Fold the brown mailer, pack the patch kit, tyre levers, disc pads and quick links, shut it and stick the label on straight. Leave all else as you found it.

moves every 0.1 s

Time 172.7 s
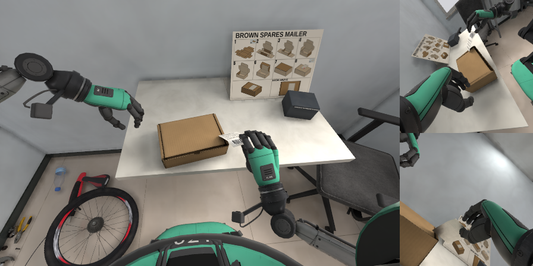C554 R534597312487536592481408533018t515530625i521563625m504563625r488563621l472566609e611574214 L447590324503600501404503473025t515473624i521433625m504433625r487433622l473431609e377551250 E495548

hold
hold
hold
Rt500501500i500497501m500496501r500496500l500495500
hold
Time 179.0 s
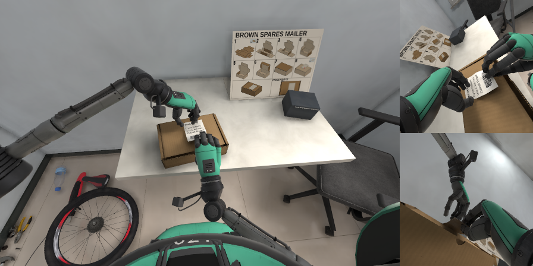C554 R500608323488533594494406533000t515539623i521550625m504552625r488547622l472549609e576600222 L491606339502600501407502462025t515473624i521433625m504433625r487433622l473431609e404565276 E495548

L518511505
L509517503
L502518501
L500515500
hold
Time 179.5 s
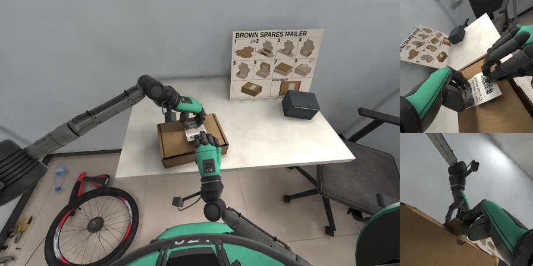C554 R500608323488533594494406532000t515539623i521550625m504552625r488547622l472549609e576601222 L495612341502600501408503461025t515473624i521433625m504433625r487433622l473431609e408568278 E495548

L500508499
Le498499499
Lt500500501
hold
Rt501506498i500495498m500499500
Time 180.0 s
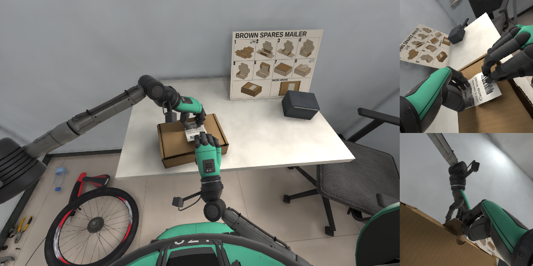C554 R500608323488533594494406532000t515539623i521550625m504552625r488547622l472549609e576601222 L495612341502600501408502461025t515473624i521433625m504433625r487433622l473431609e408567278 E495548

Rt500502499i500498499
Rt500499500i500501500m500501500r500501500l500501500 Lt499500501
Rt500499500i500502500m500502500r500502500l500502500
Rt500498500i500502500m500503500r500503500l500503500
Rt500497500i500503500m500503500r500503500l500503500
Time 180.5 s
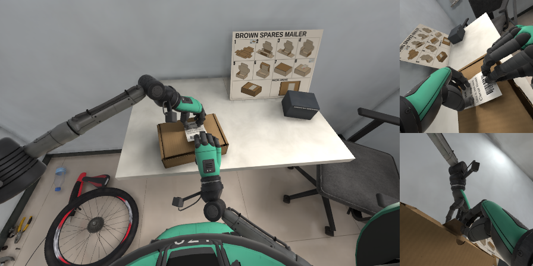C554 R500608323488533594494406532002t515537623i521552625m504554625r488550621l472551609e576601222 L495612341502600501408502461025t515473625i521433625m504433625r487433622l473431609e408567279 E495548

Rt500493500i500507500m500507500r500507500l500507500
Rt500487500i500513500m500511500r500513500l500515500
Rt500487501r500510500l500512500
Rt500489501r500510500l500508500
Rt500493501m500502501l500505500 Lt499501499
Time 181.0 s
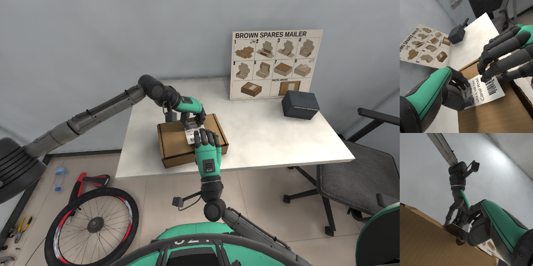C554 R500607323488533594494406532027t515524624i521565625m504565625r488564621l472566609e576601222 L495612341502600501408502461025t515473625i521433625m504433625r487433622l473431609e408567279 E495548

hold
hold
Rt499496500
hold
R500501500
